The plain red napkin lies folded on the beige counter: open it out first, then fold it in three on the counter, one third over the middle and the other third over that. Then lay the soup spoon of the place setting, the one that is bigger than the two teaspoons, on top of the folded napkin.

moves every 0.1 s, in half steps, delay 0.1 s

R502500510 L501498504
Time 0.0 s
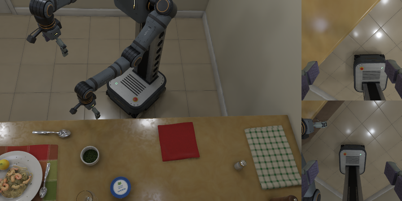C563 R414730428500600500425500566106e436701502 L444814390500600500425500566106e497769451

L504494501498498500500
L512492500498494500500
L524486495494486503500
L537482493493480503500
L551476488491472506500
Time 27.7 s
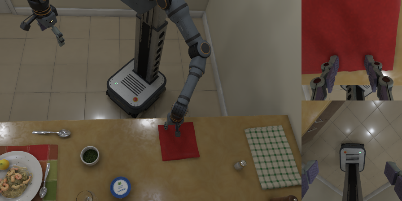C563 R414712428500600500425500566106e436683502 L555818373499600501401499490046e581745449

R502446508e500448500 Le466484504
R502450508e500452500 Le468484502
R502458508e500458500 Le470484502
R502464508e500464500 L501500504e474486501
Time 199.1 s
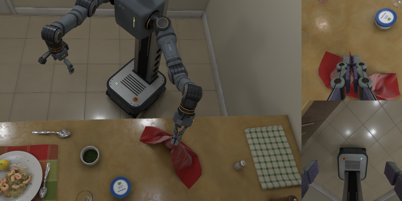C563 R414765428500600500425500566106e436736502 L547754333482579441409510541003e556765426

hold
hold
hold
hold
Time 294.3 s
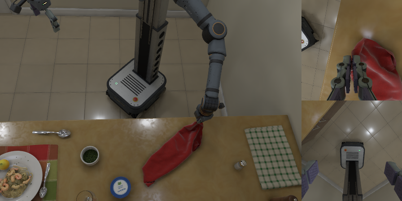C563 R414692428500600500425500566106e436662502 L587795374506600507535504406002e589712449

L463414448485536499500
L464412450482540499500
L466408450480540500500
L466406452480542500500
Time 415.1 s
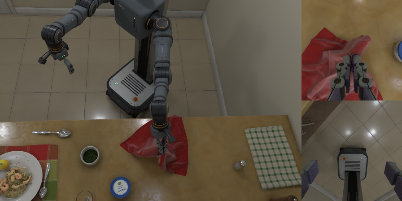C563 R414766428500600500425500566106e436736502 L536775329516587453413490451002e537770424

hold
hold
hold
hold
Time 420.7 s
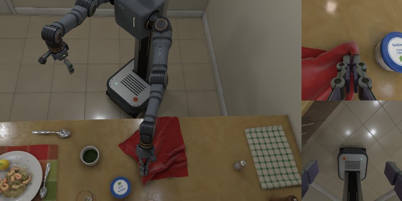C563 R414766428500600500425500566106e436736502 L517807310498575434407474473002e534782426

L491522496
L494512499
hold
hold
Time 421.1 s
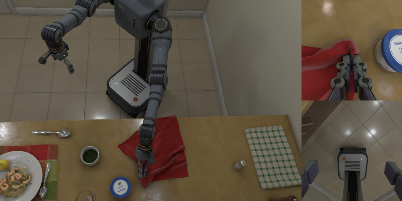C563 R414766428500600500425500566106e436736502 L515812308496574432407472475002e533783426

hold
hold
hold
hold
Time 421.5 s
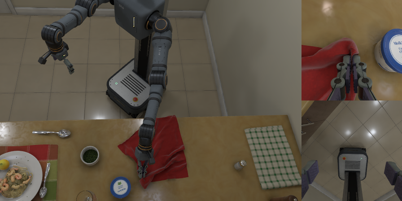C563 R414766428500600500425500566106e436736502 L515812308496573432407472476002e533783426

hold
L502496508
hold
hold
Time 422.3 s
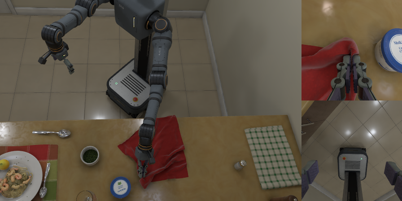C563 R414766428500600500425500566106e436736502 L515812308496574432407472476002e534783426

hold
hold
hold
hold
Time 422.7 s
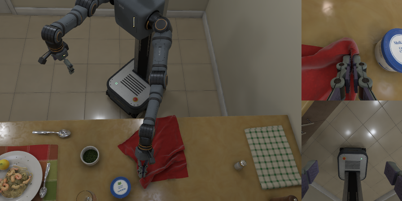C563 R414766428500600500425500566106e436736502 L515812308496574432407472476002e534783426

hold
hold
hold
hold
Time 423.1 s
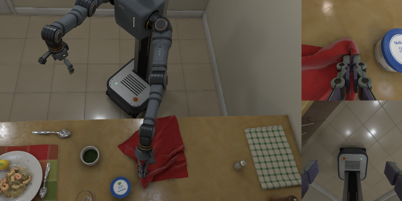C563 R414766428500600500425500566106e436736502 L515812308496574432407472476002e534783426

hold
hold
hold
hold
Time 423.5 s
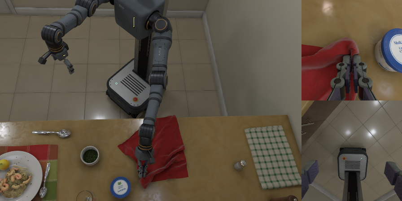C563 R414766428500600500425500566106e436736502 L515812308496574432407472476002e534783426

hold
hold
hold
hold
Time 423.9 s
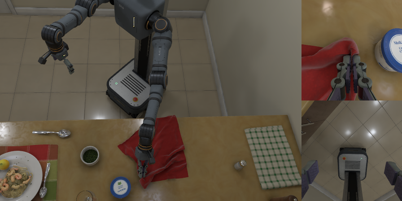C563 R414766428500600500425500566106e436736502 L515812308496574432407472476002e534783426

hold
hold
hold
hold
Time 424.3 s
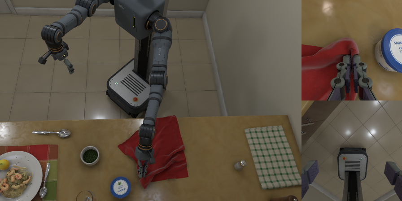C563 R414766428500600500425500566106e436736502 L515812308496574432407472476002e534783426

hold
hold
hold
hold
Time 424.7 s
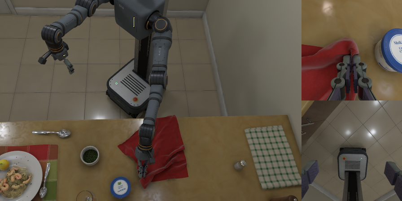C563 R414766428500600500425500566106e436736502 L515812308496574432407472476002e534783426

hold
hold
hold
hold
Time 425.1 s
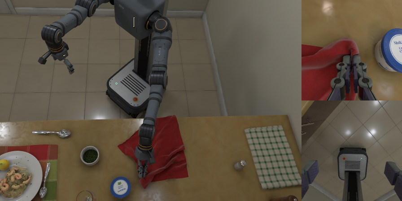C563 R414766428500600500425500566106e436736502 L515812308496574432407472476002e534783426

hold
hold
hold
hold
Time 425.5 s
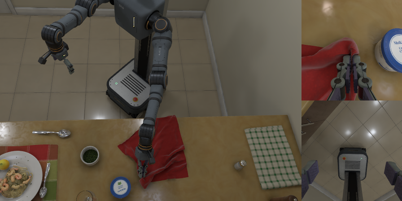C563 R414766428500600500425500566106e436736502 L515812308496574432407472476002e534783426

hold
hold
hold
hold
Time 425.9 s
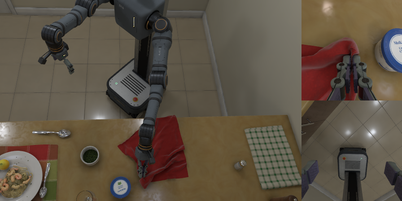C563 R414766428500600500425500566106e436736502 L515812308496574432407472476002e534783426

hold
hold
hold
hold
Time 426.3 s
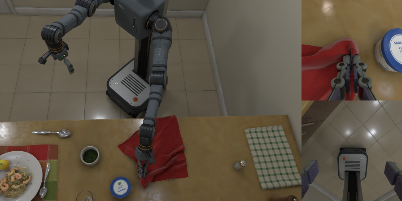C563 R414766428500600500425500566106e436736502 L515812308496574432407472476002e534783426

hold
hold
hold
hold
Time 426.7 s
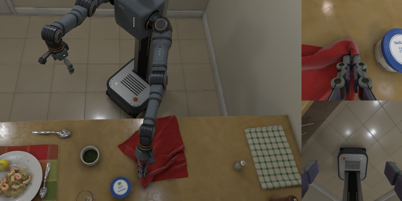C563 R414766428500600500425500566106e436736502 L515812308496574432407472476002e534783426

hold
hold
hold
hold
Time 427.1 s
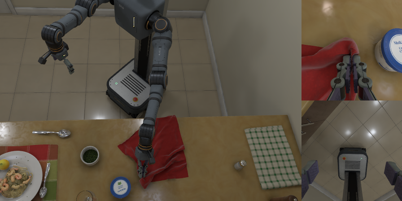C563 R414766428500600500425500566106e436736502 L515812308496574432407472476002e534783426

hold
L499496504500502498500
L497496505499506494500
L495496505498512490500
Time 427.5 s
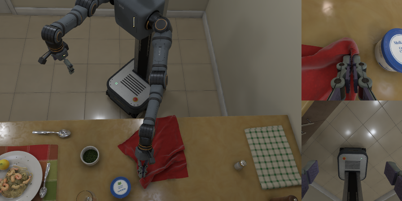C563 R414766428500600500425500566106e436736502 L515812308496574432407472476002e534783426

L493496507497518486500
L493496507499522482500
L491496508498526478500
L491496506497528476500
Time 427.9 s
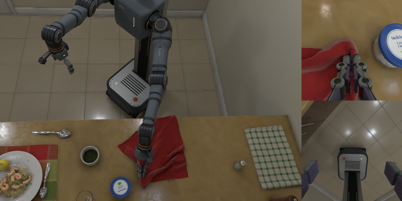C563 R414766428500600500425500566106e436736502 L514812309495573432403479484002e533784426

L489496506497528476500
L489496506497528476500
L491494506497528476500
L491494506498526478500
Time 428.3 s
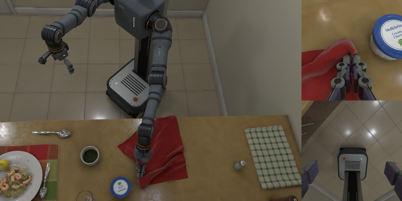C563 R414766428500600500425500566106e436736502 L513812309494573432400491499002e533784427

L493494505498524480500
L495496505499520484500
L497496505500514488500
hold
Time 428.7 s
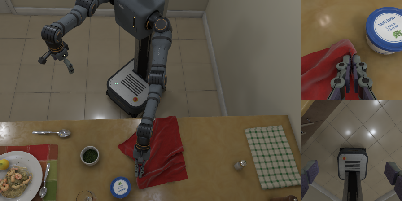C563 R414766428500600500425500566106e436736502 L511811309493573432401502512002e532783426

L499496504499504496500
hold
hold
hold
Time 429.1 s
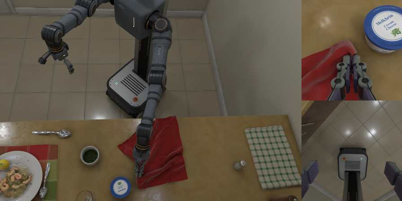C563 R414766428500600500425500566106e436736502 L511811309493573432401504514002e532783426

hold
hold
L501496506500500500523
hold
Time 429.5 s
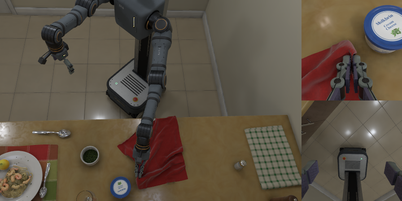C563 R414766428500600500425500566106e436736502 L511811309493573432401504514002e532783426

hold
hold
hold
hold
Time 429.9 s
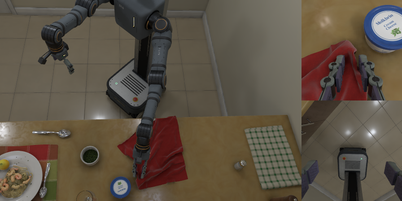C563 R414766428500600500425500566106e436736502 L511811309493573433401504514025e532783426

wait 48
L499494506
L498484513
L499470518502500498500
L503454526504500497500
L506442533506500497500
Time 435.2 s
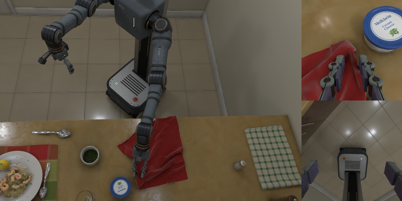C563 R414766428500600500425500566106e436736502 L511809310494574433401505514025e532783427

L513434538507498497500
L521434543509500494500
L531438543510504490500
L541446543510508486500
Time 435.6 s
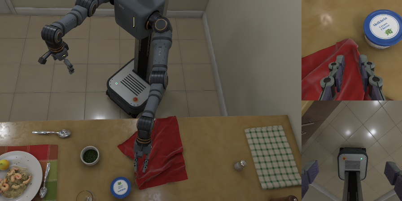C563 R414766428500600500425500566106e436736502 L513800315496576435401506514025e534784427

L553450543511512484500
L563456543511512482500
L575460540511514482500
L583468537511514482500
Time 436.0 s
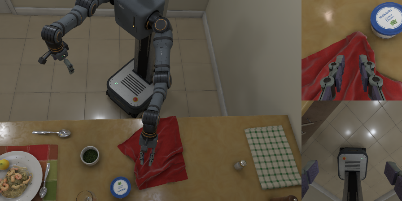C563 R414766428500600500425500566106e436736502 L521793321499579439403513520025e539783426

L586476532509512482500
L578482526509510484500
L567488522508508488500
L550492517506506491500
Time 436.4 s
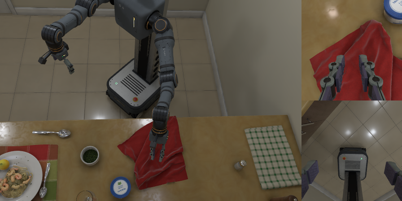C563 R414766428500600500425500566106e436736502 L533790325502582443406521527025e547783427

L531496512
hold
hold
hold
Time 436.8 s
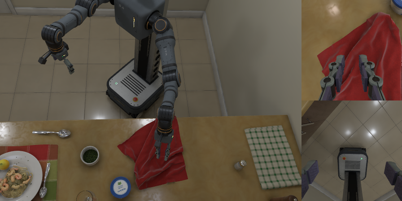C563 R414766428500600500425500566106e436736502 L538789326503583445407523529025e551782427

L501496504
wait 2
L507496503499504496475
L515498503498508492500
L527498503495514487500
L537500501494518481500
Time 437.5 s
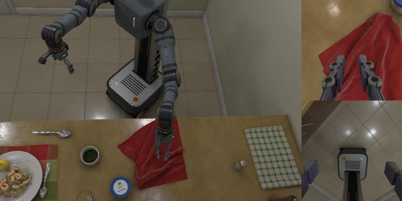C563 R414766428500600500425500566106e436736502 L539789326504583445408525531017e551782427

L545502500493524475500
L549508499494526469500
L549510499494530467500
L548514497493530465500
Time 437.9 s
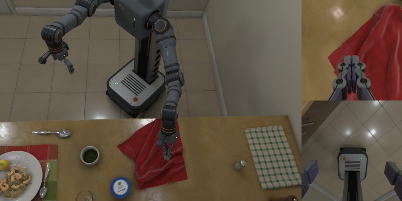C563 R414766428500600500425500566106e436736502 L545790325507581442415536539000e556783429

L546518495493532465500
L544520494493532465500
L539524492493532465500
L537526491491532465500
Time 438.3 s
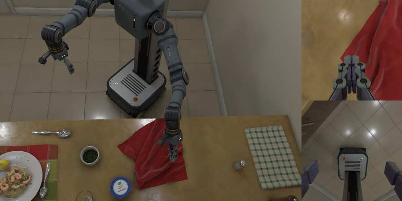C563 R414766428500600500425500566106e436736502 L551793324512577437431551550000e563784431

L533528492491532465500
L531530490491532465500
L527534491493532465500
L525536491493532465500
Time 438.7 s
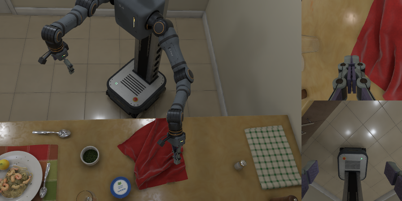C563 R414766428500600500425500566106e436736502 L557797322515572432450565558000e569785434

L523538492493532465500
L521540492494530467500
L518542490494526471500
L515546491495520476500
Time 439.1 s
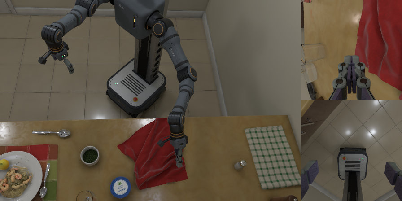C563 R414766428500600500425500566106e436736502 L560803320516567427473574562000e574786437

L508550490497514484500
L504552491
L500548492
L499538494
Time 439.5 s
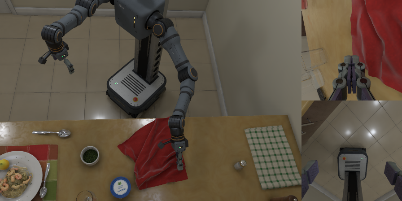C563 R414766428500600500425500566106e436736502 L562811318516564425487577562000e574788438

hold
hold
hold
hold
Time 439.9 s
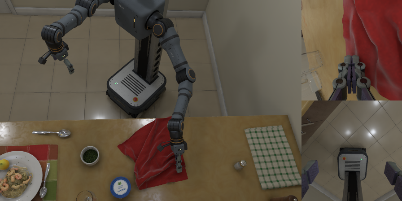C563 R414766428500600500425500566106e436736502 L562816316516564424487577562000e572791438

L501504504
L501506504
L501506504
L499502504
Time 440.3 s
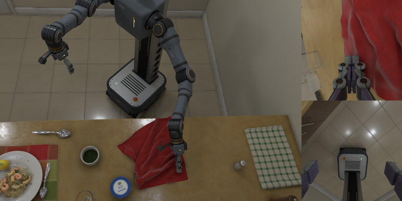C563 R414766428500600500425500566106e436736502 L562817316516564424487577562000e572791438

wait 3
L501496504
hold
hold
L501498504
hold
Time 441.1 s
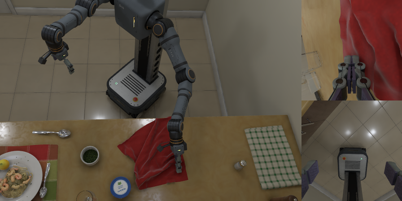C563 R414766428500600500425500566106e436736502 L562818316516564424487577562000e572791438

L501500504
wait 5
L501498504
hold
hold
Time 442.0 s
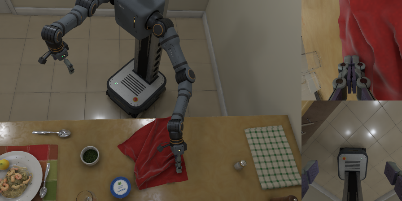C563 R414766428500600500425500566106e436736502 L562818316516564424487577562000e572791438

hold
L499498506
L499500506
hold
L501498504
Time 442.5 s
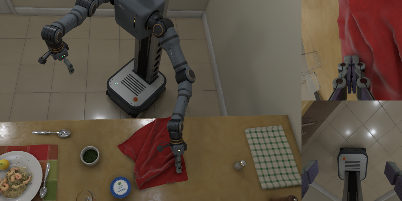C563 R414766428500600500425500566106e436736502 L562818316516564424487577562000e572792439

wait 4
L501498504
hold
L501500504
hold
hold
hold
R502500508
L505502503
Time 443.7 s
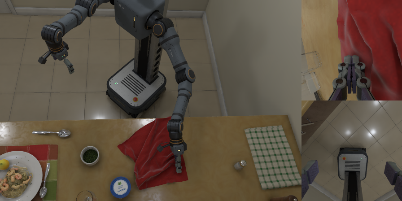C563 R414766428500600500425500566106e436736502 L562819316516563424487577562000e572792439

L510502500
L520502498
L528502497
L535502493
L539502492
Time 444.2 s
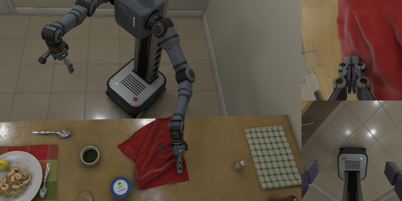C563 R414766429500600500425500566106e436736502 L564819316516563424487578562000e572791439

L543502492
L546502493
L546502493
L548502493
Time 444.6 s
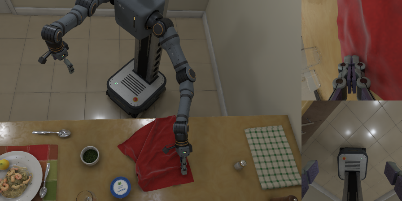C563 R414766428500600500425500566106e436735502 L569819314515563424487577562000e573790438

L547502491
L547502491
L545502491
L546502493
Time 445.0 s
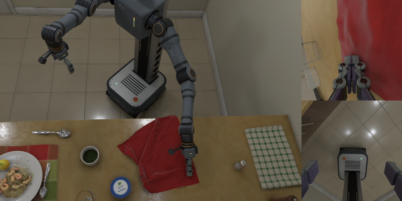C563 R414766428500600500425500566106e436735502 L576819312515563424487577562000e572788437

L546502493
L548502493
L547502491
L545502491
